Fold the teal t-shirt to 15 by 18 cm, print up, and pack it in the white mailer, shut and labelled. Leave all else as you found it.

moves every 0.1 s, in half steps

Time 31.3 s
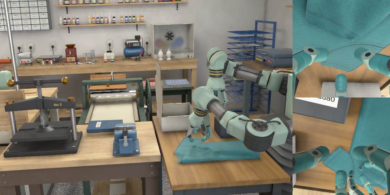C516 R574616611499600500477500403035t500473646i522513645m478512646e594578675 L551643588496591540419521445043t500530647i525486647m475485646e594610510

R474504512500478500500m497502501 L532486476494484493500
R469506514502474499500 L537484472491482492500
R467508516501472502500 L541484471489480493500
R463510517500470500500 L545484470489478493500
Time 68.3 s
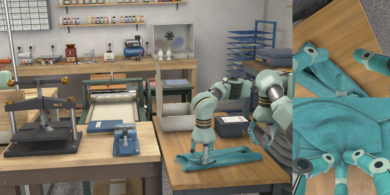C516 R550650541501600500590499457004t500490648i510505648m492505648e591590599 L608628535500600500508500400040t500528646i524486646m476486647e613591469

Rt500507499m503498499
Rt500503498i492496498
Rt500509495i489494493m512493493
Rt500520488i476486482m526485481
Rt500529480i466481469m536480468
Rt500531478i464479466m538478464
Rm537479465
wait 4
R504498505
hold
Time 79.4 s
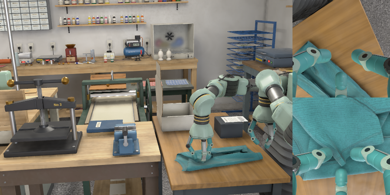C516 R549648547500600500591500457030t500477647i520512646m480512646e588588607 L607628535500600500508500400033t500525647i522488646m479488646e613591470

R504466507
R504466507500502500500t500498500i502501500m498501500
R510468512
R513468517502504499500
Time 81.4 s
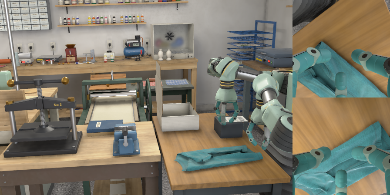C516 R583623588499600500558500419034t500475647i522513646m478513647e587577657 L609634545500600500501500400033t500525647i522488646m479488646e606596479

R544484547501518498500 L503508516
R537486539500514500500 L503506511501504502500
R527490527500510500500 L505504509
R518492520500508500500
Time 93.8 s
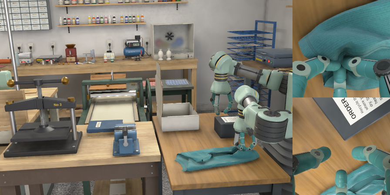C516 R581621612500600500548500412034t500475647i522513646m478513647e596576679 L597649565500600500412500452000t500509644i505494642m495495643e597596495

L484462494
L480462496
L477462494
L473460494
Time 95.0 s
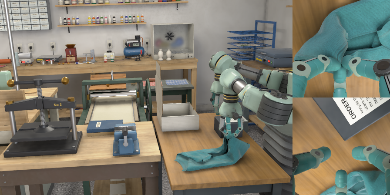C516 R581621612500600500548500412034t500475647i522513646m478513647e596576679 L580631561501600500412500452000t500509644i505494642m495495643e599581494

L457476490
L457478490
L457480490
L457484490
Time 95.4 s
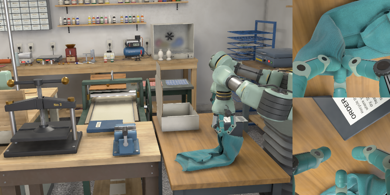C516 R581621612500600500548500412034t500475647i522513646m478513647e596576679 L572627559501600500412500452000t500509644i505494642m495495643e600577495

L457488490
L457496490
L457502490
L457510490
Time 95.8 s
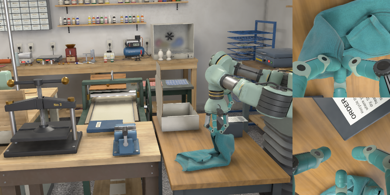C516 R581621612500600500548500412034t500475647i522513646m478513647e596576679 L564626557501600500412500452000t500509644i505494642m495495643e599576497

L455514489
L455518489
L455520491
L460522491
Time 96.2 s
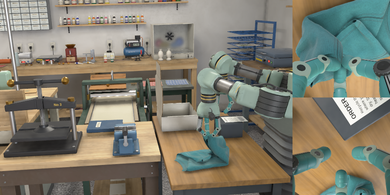C516 R581621612500600500548500412034t500475647i522513646m478513647e596576679 L556630555501600500412500452000t500509644i505494642m495495643e598577499

L466520491
L475516493
L484510494
L491504497
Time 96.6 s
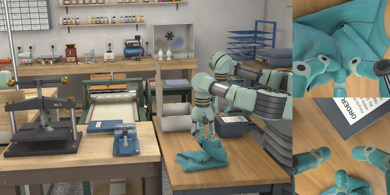C516 R581621612500600500548500412034t500475647i522513646m478513647e596576679 L551633554501600500412500452000t500509644i505494642m495495643e597579501

hold
hold
L504498499
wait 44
L506494500
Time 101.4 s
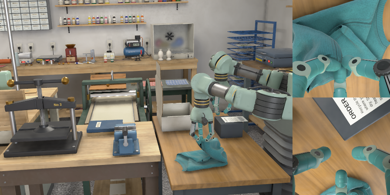C516 R581621612500600500548500412034t500475647i522513646m478513647e596576679 L550633554500600500412500452000t500509644i505494642m495495643e597580501

L513490502
L524480503
L533474505
L542468506
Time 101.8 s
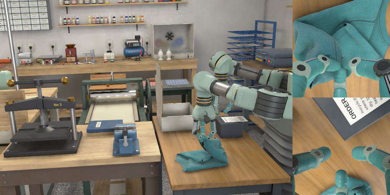C516 R581621612500600500548500412034t500475647i522513646m478513647e596576679 L553631555500600500412500452000t500509644i505494642m495495643e598578500

L547468509
L550468508
L555470509
L555474509
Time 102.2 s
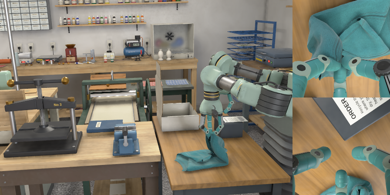C516 R581621612500600500548500412034t500475647i522513646m478513647e596576679 L561626556500600500412500452000t500509644i505494642m495495643e599575498

L553482509
L550490508
L548498506
L548506506
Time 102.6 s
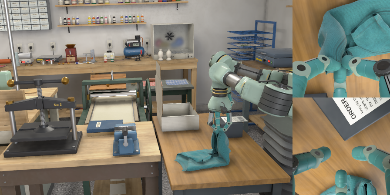C516 R581621612500600500548500412034t500475647i522513646m478513647e596576679 L570624558500600500412500452000t500509644i505494642m495495643e600574496

L548512506e498520492
L550516506e497526490
L550518506
L550520506
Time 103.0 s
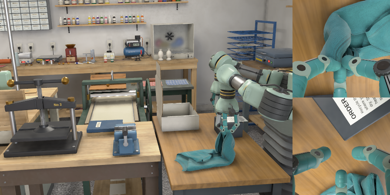C516 R581621612500600500548500412034t500475647i522513646m478513647e596576679 L578627559500600500412500452000t500509644i505494642m495495643e600578494

L550522506
L548522506
L546522507
L544524508
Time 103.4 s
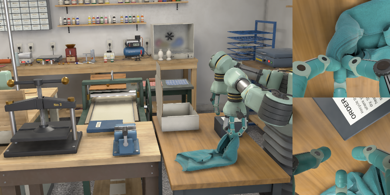C516 R581621612500600500548500412034t500475647i522513646m478513647e596576679 L586631561500600500412500452000t500509644i505494642m495495643e600581493

L546524507
L548526506
L548526506
L544526508
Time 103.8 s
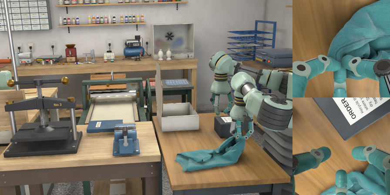C516 R581621612500600500548500412034t500475647i522513646m478513647e596576679 L593636562500600500412500452000t500509644i505494642m495495643e599585493

L540524507
L533520505
L524514503
L515506502
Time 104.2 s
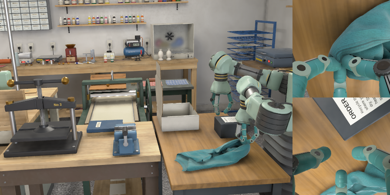C516 R581621612500600500548500412034t500475647i522513646m478513647e596576679 L599640563500600500412500452000t500509644i505494642m495495643e598589494

hold
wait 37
L504500499
L506500500
L511502501
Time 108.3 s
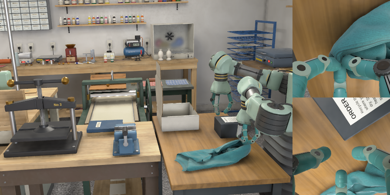C516 R581621612500600500548500412034t500475647i522513646m478513647e596576679 L600640563500600500412500452000t500509644i505494642m495495643e598589494

L513502502
L518504503
L520506504
L523506506
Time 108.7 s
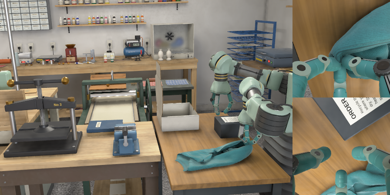C516 R581621612500600500548500412034t500475647i522513646m478513647e596576679 L602641564500600500412500452000t500509644i505494642m495495643e598590495

L525508505
L526508505
L526508505
L527508506
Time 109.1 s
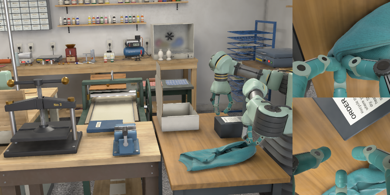C516 R581621612500600500548500412034t500475647i522513646m478513647e596576679 L606643565500600500412500452000t500509644i505494642m495495643e597592497

L527508506
L529510506
L526508505
L525508505
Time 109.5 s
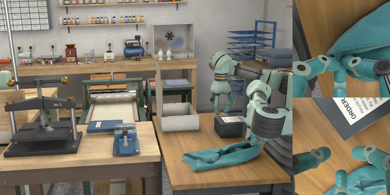C516 R581621612500600500548500412034t500475647i522513646m478513647e596576679 L610645566500600500412500452000t500509644i505494642m495495643e596594499

L522506504
L520506504
L518504503
L513502502
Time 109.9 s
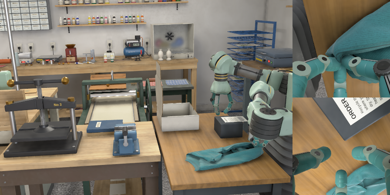C516 R581621612500600500548500412034t500475647i522513646m478513647e596576679 L614646567500600500412500452000t500509644i505494642m495495643e595596501

L511502501
L506500500
hold
L502498499501500502500
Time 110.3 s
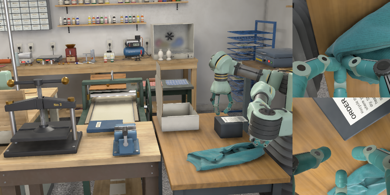C516 R581621612500600500548500412034t500475647i522513646m478513647e596576679 L615647568500600500412500452000t500509644i505494642m495495643e595596501

hold
hold
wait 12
L502500499
L504502499
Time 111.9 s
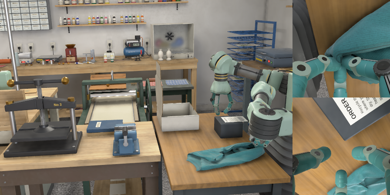C516 R581621612500600500548500412034t500475647i522513646m478513647e596576679 L614647568499600500412499452000t500509644i505494642m495495643e595596501

L504504499
L504506499i477516480
Lt500486491i485512487m517511486
Lt500501499i501503499m500502498
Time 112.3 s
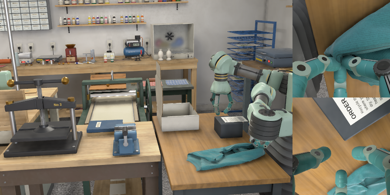C516 R581621612500600500548500412034t500475647i522513646m478513647e596576679 L615648568499600500412500452000t500509644i505494642m495495643e595597501

Lt500511502i513496504m488495503
Lt500513503i515494505m486492504
hold
Lt500504501i505497501
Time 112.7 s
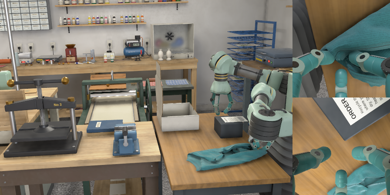C516 R581621612500600500548500412034t500475647i522513646m478513647e596576679 L615648568499600500412500452026t500522647i518490647m483490646e595597501

Lm498499500
Lt500499500
hold
L502496499
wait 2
L502496499
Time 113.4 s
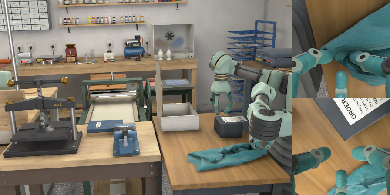C516 R581621612500600500548500412034t500475647i522513646m478513647e596576679 L615648568499600500412499452028t500522647i519489646m481489646e595597501

L502494499t500501500i501500500m499500500
L500486500
L499476498
L497462497
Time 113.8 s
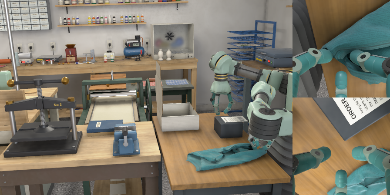C516 R581621612500600500548500412034t500475647i522513646m478513647e596576679 L614646568499600500412499452030t500523647i520489646m480489646e595596501

L496454495
L496456495
L499464496
L499478498
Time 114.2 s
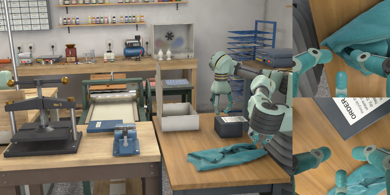C516 R581621612500600500548500412034t500475647i522513646m478513647e596576679 L613639567499600500412499452030t500523647i520489646m480489646e596590500

hold
hold
hold
Rt500502500i498499500m502499500 L496494495500498500500
R499498498t500505498i494497498m506496498 L491492490500496500500
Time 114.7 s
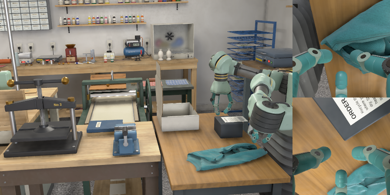C516 R581621612500600500548500412033t500476647i522512646m479513647e596576679 L613638567499600500412500452030t500523647i520489646m480489646e596589500

R497498497500502500500t500501500i498499500m502499500 L480486481502490499500
R494498495500504500500 L469482474502486499500
R493498492500506500500m498501501 L459476467500480500500
R491500490500506500500 L450472461500478500500
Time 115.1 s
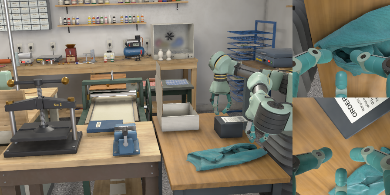C516 R580621611500600500547500412029t500477647i519511646m481511646e596576678 L608636563500600501416500446030t500523647i520489646m480489646e598588495

R488500489500508500500 L443470457500472500500
R486502489500508500500 L436468455500470500500
R484502488500510500500 L434468453500468500500
R482502489500512500500 L432468454500468500500
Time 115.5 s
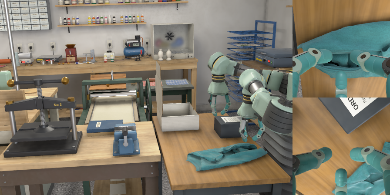C516 R578622610500600500542500409030t500477647i519511646m480511647e594576676 L597631555500600501426501432030t500523647i520489646m480489646e602584486

R479502487501512502500 L434472455500466500500
R479502487501512502500 L435476459498466501500
R479502485501512502500 L442482465498466501500
R479502485500514500500 L448486472498468501500
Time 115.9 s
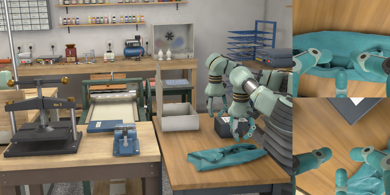C516 R574622607500600500536500407030t500477647i519511646m480511647e593577673 L586627548501600500442501419030t500523647i520489646m480489646e606581482

R477502486500514500500 L454492478500468500500
R477502486498516501500 L457498482501466502500
R474502485498516501500 L457504484501464502500
R474502485500516500500 L458506486501462502500
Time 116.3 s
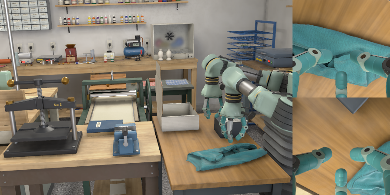C516 R569623605500600500527500404030t500477647i519511646m480511647e591578670 L578626544500600501459501409030t500523647i520489646m480489646e606581481

R476502484500514500500 L456510486500460500500
R476502484501514502500 L456512486498458501500
R476502484501514502500 L457514488498456501500
R476502484500514500500 L457516490500454500500
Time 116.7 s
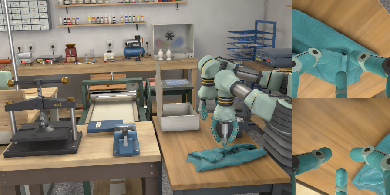C516 R565624602500600500518500402030t500477647i519511646m480511647e590578666 L570629541501600500483500401030t500523647i520489646m480489646e605583482

R477502486500514500500 L459518489500454500500
R478502488498514501500 L459518489501454502500
R479502487501512502500 L461518489499456502500
R482502489500512500500 L464518490501456502500
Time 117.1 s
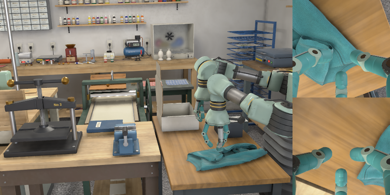C516 R560625599500600500510500401030t500477647i519511646m480511647e589578663 L562632539500600501510501401030t500523647i520489646m480489646e604586484

R484500488500510500500 L466518491500458500500
R484500490500510500500 L469518493500460500500e487526519
R485500492501510502500 L471516494500464500500
R487500491501508502500 L475514495501468502500
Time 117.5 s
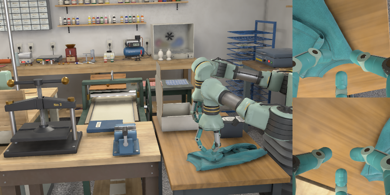C516 R557625597500600500504500400030t500477647i519511646m480511647e588579659 L556636538501600501534500406030t500523647i520489646m480489646e602590486

R491500492498508501500 L480512496501474502500
R494500493 L484510496499478502500
R495498497500504500500 L489506497498484501500
R498498499 L494504500500490500500
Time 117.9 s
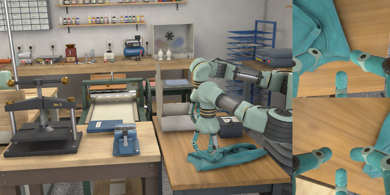C516 R555626596500600500500500400030t500477647i519511646m480511647e587579658 L553638537500600500547501412030t500523647i520489646m480489646e601592487

L498500501500494500500
hold
hold
hold
hold
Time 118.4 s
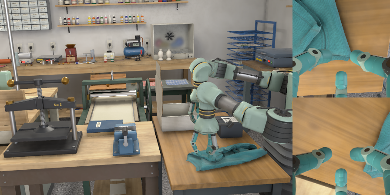C516 R555626596500600500500500400030t500477647i519511646m480511647e587579657 L552638537500600501550501413030t500523647i520489646m480489646e601592487

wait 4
L503500503
L503506503
L504514505
L504520505
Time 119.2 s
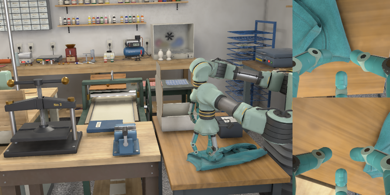C516 R555626596500600500500500400030t500477647i519511646m480511647e587579657 L552640537500600500550500413030t500523647i520489646m480489646e601593487

L504526505
L502530508
L502534508
L503534510
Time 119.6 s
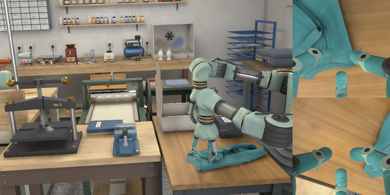C516 R555626596500600500500500400030t500477647i519511646m480511647e587579657 L552646538500600500550500413030t500523647i520489646m480489646e601597488

L504530507
L504526507
L503520503
L503514503
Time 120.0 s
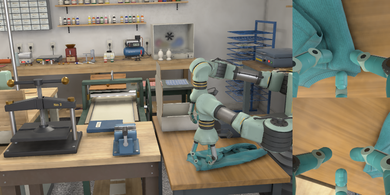C516 R555626596500600500500500400030t500477647i519511646m480511647e587579657 L552650539500600500550500413030t500523647i520489646m480489646e601601488

hold
L502502501
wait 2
Lt500501500
L502502499
L502504501
